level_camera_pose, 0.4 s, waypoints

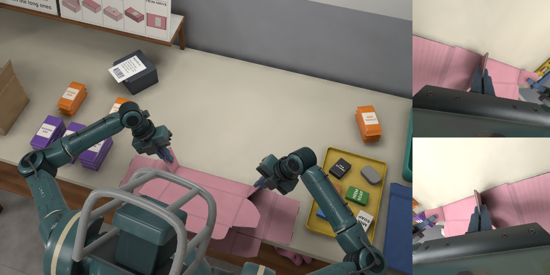R 123 1245 667, -47 87 13, 71 46 -53, 2. L -153 1245 762, 45 88 -18, 89 -46 -2, 2. Base. Camera 1305, -2 83 56, 100 3 0
R531811417453587513571546447002 L462811440545588482589454498002 B500500500

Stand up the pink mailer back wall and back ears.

R528812416473595517585532457000 L463812438532595496593468482000
